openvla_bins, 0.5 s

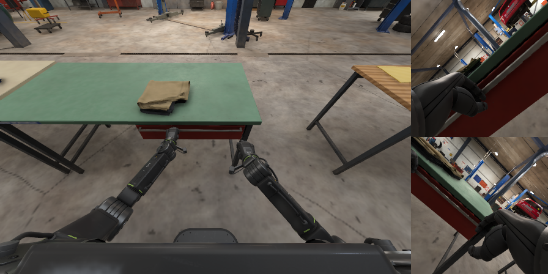R 160 68 651, 0 25 97, 0 -97 25, 30, tips 13 18 104, 18 60 105, 4 61 105, -11 60 102, -23 62 92. L -165 -16 805, 0 6 100, 0 100 -6, 3, tips 13 -32 105, 18 -47 105, 3 -48 106, -10 -47 102, -23 -49 92. Base. Head 0 52. Camera 1384, 0 -62 -78

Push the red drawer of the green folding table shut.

128 128 128 128 128 128 94 128 128 128 128 128 128 128 128 128 128 128 128 128 128 128 128 122 132 128 128 128 10 128 128 128 128 128 128 129 130 127 128 128 128 128 128 128 128 128 128 128 128
